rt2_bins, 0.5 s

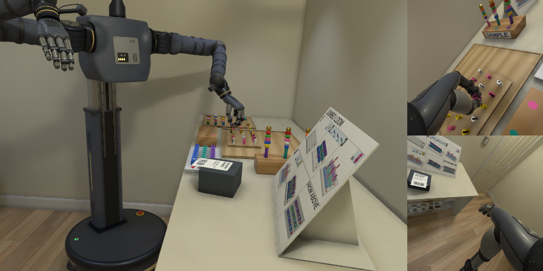R 414 -400 352, 0 0 -100, 98 -18 0, 96, tips 15 -30 113, 21 123 113, 4 124 114, -13 124 110, -29 118 91. L 449 360 91, 0 0 -100, -95 -32 0, 3, tips 15 -37 124, 23 -54 125, 6 -56 125, -10 -41 59, -22 -41 53. Base. Camera 1311 -760 410, -66 70 -26, 72 69 4

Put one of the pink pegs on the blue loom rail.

0 128 128 128 128 128 128 0 128 128 128 128 128 128 128 128 128 128 128 128 128 128 128 130 36 127 128 129 171 255 128 127 128 128 128 128 128 128 128 128 127 126 128 127 126 128 128 128
